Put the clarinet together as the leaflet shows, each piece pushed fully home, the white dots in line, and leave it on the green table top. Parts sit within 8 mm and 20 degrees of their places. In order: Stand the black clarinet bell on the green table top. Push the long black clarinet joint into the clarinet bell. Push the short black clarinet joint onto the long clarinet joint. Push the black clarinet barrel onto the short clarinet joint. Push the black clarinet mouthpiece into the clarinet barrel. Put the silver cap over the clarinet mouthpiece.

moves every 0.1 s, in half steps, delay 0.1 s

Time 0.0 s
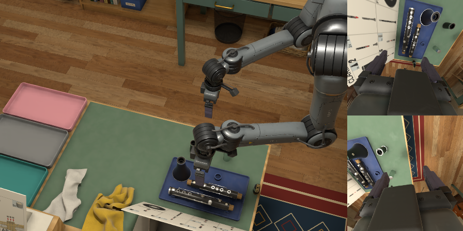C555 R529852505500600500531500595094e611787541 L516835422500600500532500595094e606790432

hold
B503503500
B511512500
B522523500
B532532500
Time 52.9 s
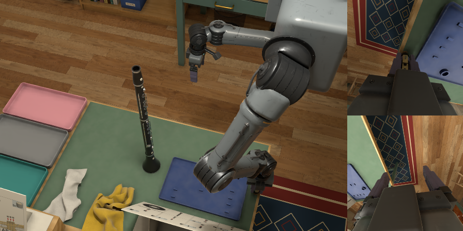C555 R516853552500600500531500595094e602791530 L571896433499600501401499515023e521777390

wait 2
L501478502
L501458502
L498450501
L498452501
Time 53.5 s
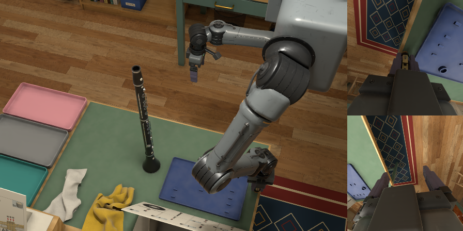C555 R516853552500600500531500595094e602791530 L571890433499600501401499515023e518774387

L498470501
hold
hold
hold
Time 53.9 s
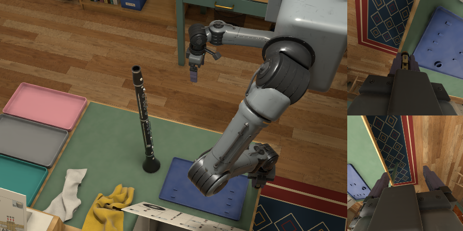C555 R516853552500600500531500595094e602791530 L570885433499600501401499515023e517773386

L496474501500484500500
L490448503500470500500
L482442502500464500500
L477444506500462500500
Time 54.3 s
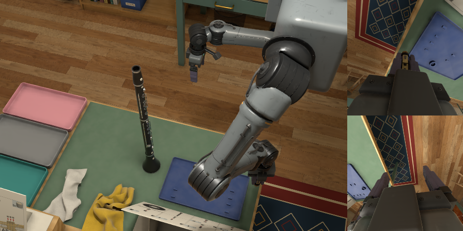C555 R516853552500600500531500595094e602791530 L568876434499600501400499496023e517769379

L471446507500462500500
L467448509500464500500
L464450512500464500500
L463452514500462500500
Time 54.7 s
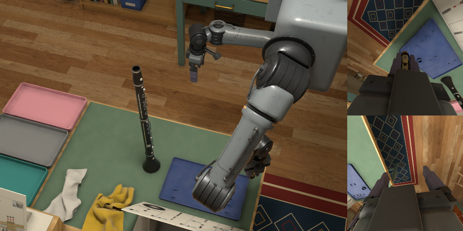C555 R516853552500600500531500595094e602791530 L561864436499600501405500468023e520765369

L460456513500462500500
L459458511500464500500
L459458511498464501500
L459460511497462499500
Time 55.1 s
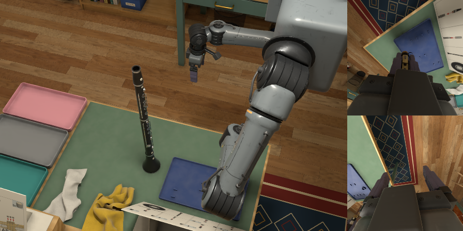C555 R516853552500600500531500595094e602791530 L552854439499600501418500443023e526765364

L458460512499462498500
L455460511500462500500
L457462510498462501500e475510531
L458462514498464501500e430490544
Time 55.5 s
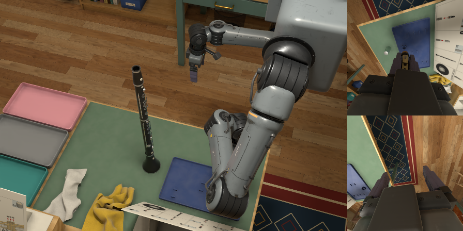C555 R516853552500600500531500595094e602791530 L543845441500600501438500422023e526768368

L455462517498464501500e398466548
L454462515499464498500e395448547
L454462515499464498500e410444540
L454462513497462499500e426448532
